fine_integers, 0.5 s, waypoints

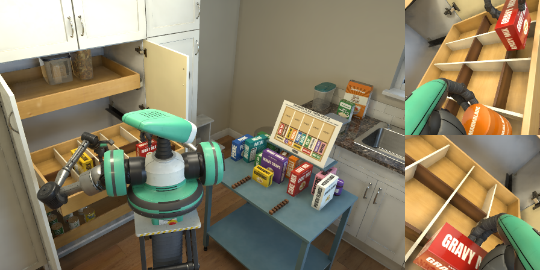R 573 41 1092, -2 -1 -100, 88 47 -2, 45, tips 16 17 124, 23 77 125, 7 76 125, -10 43 56, -22 41 51. L 434 287 1098, -1 1 -100, -96 28 1, 48, tips 16 -17 124, 24 -79 125, 7 -79 125, -10 -43 56, -22 -42 51. Base. Camera -1143 126 2153, 84 -21 -50, -22 -97 4
57316,4059,109233,-16164,-26795,265,4456,1630,1687,12429,2294,7653,12519,718,7634,12520,-1009,4256,5604,-2180,4147,5136,43372,28700,109842,18819,-25144,-130,4752,1567,-1656,12433,2442,-7930,12538,672,-7886,12491,-1030,-4326,5594,-2198,-4191,5088,0,0,0

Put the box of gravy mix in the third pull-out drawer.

57424,3714,101874,-15692,-27287,20,3002,2069,6002,10821,2119,5426,11982,611,5490,11808,-1057,4211,5640,-2141,4146,5141,43367,28727,102600,18559,-25255,-224,3301,1867,-5955,10833,2175,-5564,12029,572,-5685,11891,-1066,-4276,5564,-2155,-4191,5079,0,-2,-1
